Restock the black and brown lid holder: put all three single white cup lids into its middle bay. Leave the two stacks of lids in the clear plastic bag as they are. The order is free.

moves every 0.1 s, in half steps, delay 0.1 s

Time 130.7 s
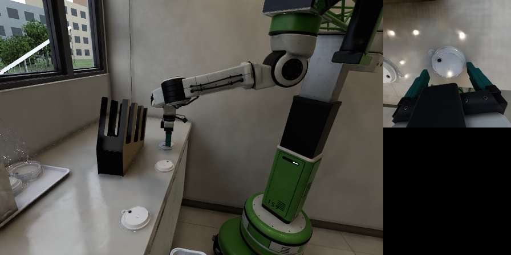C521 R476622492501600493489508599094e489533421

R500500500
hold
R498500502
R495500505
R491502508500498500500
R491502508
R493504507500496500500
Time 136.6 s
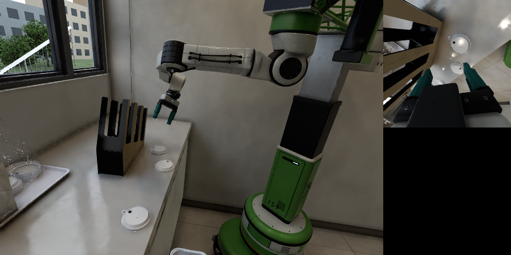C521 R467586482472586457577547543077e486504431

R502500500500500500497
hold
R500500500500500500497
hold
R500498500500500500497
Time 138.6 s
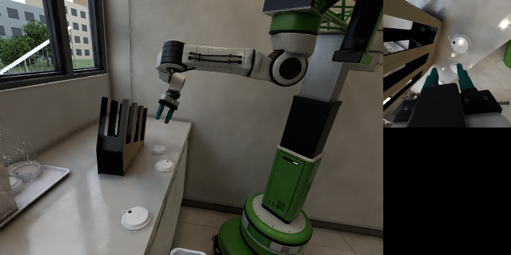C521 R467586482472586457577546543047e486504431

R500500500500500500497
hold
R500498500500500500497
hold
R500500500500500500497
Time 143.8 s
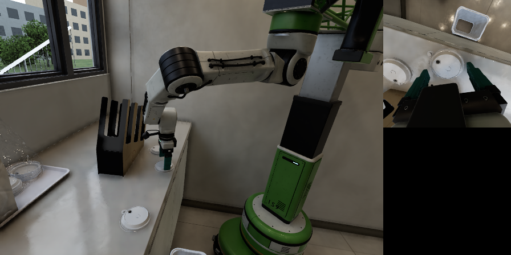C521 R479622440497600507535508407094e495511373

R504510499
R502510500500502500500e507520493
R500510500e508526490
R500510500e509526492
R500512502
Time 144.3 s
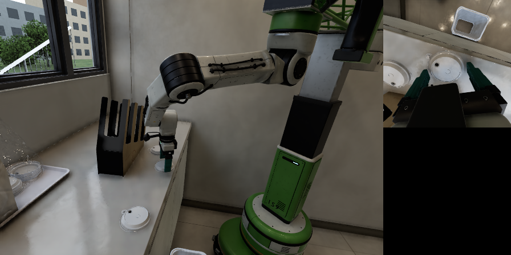C521 R479624440497600507535508407094e496515372

R500512502
R500514500
R500512498
R498510498
R500500500
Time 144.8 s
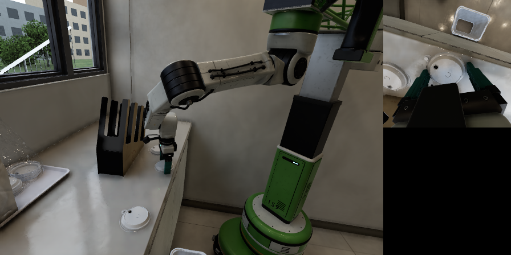C521 R480627440497600507535508406093e497518372

hold
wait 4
R500500498500500500497
R500500498500500500496
R500500500500500500508
hold
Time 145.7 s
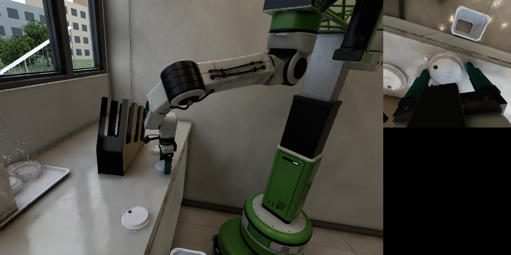C521 R479627440497600507535507406094e497518372

hold
R500498500500500500497
hold
hold
R500500500
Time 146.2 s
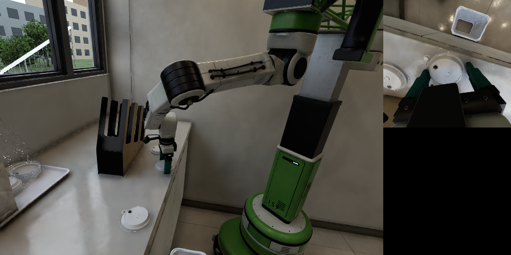C521 R479627440497600507535507406089e497518372

R500500500500500500497
hold
hold
R500500500500500500497
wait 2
R500472502503496504500
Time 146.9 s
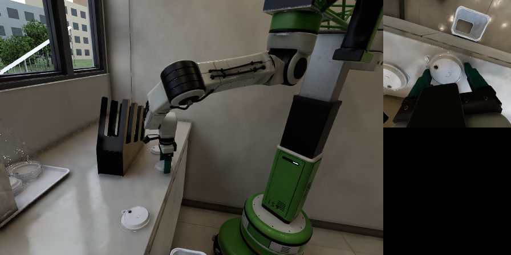C521 R479627440497600507535507406083e497518372

R497442505506490507497
R491422518509482513496e503448483
R484416534512472518508
R474406550514458528508
R463398561515448536500
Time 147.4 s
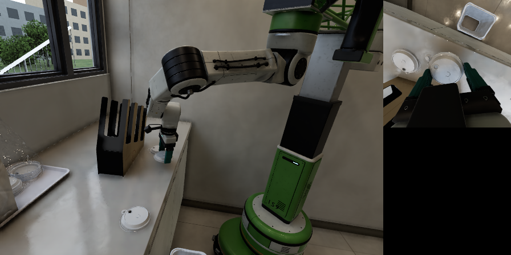C521 R478613443488598512545516412081e498509369

R459394570515444542500
R455396570509442545500
R458396566505444544500
R461396561500448541500e455478609
R461394559495452538500e460466623
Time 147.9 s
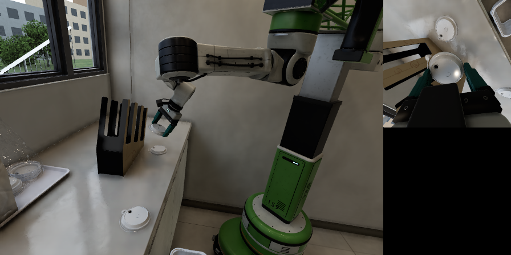C521 R467586460449586507569546444081e492504380

R457394560493456534500e469460627
R448402554493462528500
R441418543494472522500
R431436533497482513500
R425456524498490509500
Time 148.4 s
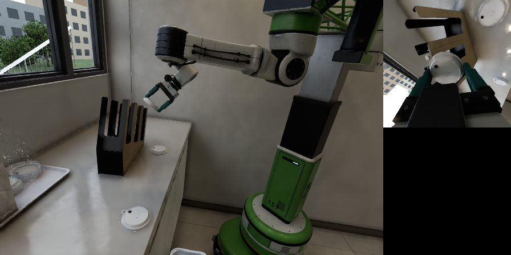C521 R455560474429568481570564468081e485495407

R420466516e500484518
R421472514e500486512
R433478512e500492510
R451488508e500498508
R472492504
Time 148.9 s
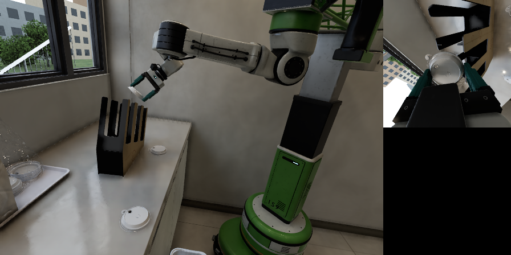C521 R435551479428565477569566470081e485492413

hold
hold
hold
R502516491
R502534481502500500500
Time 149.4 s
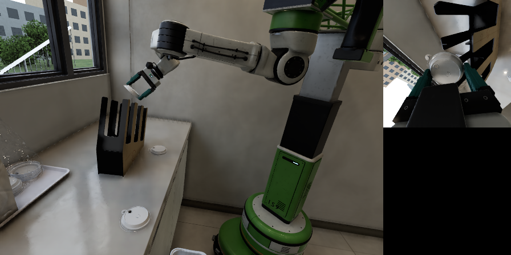C521 R432551479428565477569566470081e485491413

R501554473
R500566469
R497576468
R497582466e498540482
R499588465
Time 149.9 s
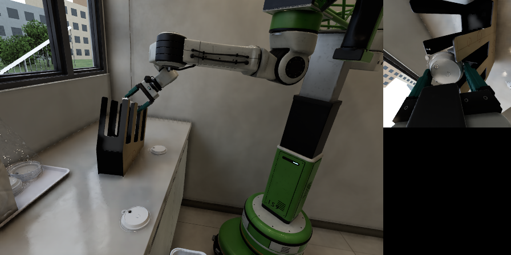C521 R431567472428566478569566471081e485500408

R501588467
R501584463
R501578463e505540485
R502564471498498500500
R502550479
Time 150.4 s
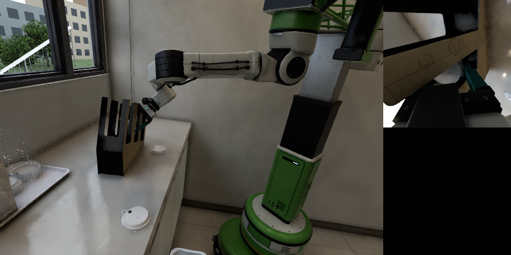C521 R431589463428565478569566471081e486511403

R503540483
R501532484
R500518490
R500506498500500500514
hold
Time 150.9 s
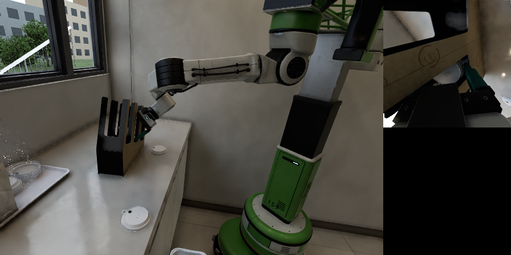C521 R431597459428565477569566471081e487517402

hold
hold
hold
hold
hold
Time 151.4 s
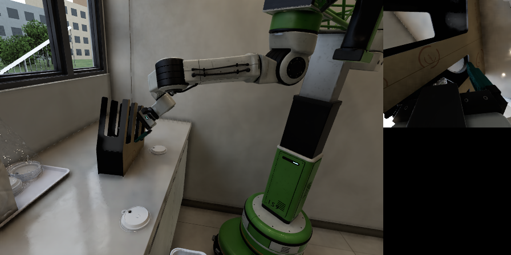C521 R431597459428565477569566471094e487517402

hold
R529492500
R560486502
R587482505e498488500
R598484509500496498500
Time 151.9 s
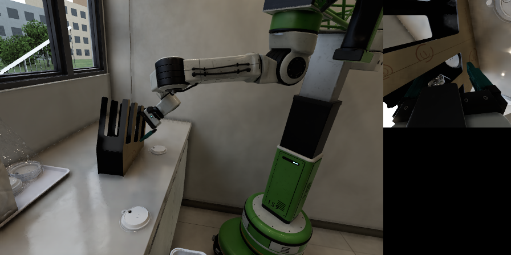C521 R440595460428565477569566471094e487517401

R601492514505484487500
R591504518513470475500
R574518524523456465500
R557526531531448461500e513556503
R542534534539444461500e518562496
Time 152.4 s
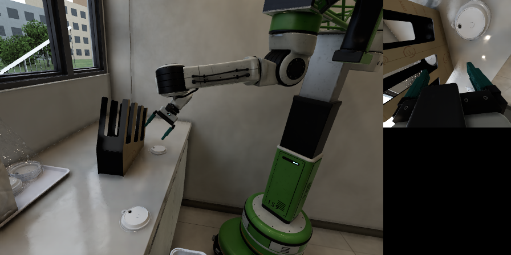C521 R461595463444578471582556491094e487522402

R530540537542444467500
R514552540547444472500
R499560543551446479500
R492566540546450484500
R493566536538460488500
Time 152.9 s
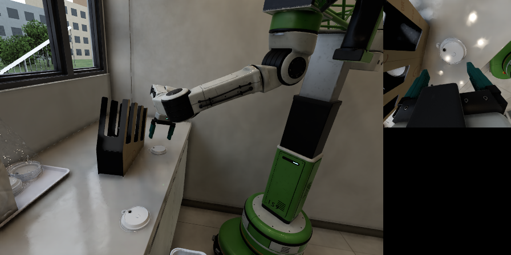C521 R467609474483598491581519555094e494540399

R497558523523476493500e526546497
R500548510e515524501
R500528502
hold
hold
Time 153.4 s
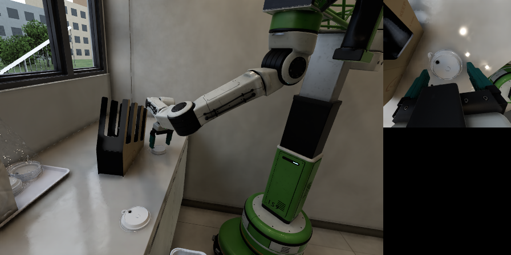C521 R466620478488599502573507568094e500551399

hold
R500500500
R500504500
R498510502
R498512502
R500512500
